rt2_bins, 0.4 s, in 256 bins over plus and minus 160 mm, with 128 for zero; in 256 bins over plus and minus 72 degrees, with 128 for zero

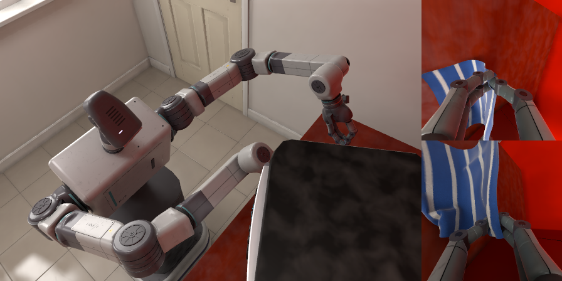R 641 330 1018, 65 47 -60, 67 0 74, 0, tips 0 -5 146, 12 3 147, -12 4 147. L 637 531 1033, 51 0 -86, 86 0 51, 0, tips 0 3 146, 12 -4 146, -12 -4 147. Camera 763 -191 1868, -46 42 -78, 75 65 -9

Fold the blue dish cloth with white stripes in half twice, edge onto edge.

0 135 128 121 128 125 127 255 128 128 128 128 128 128 128 128 128 135 128 121 128 127 128 255 128 128 128 128 128 128 128 128 128
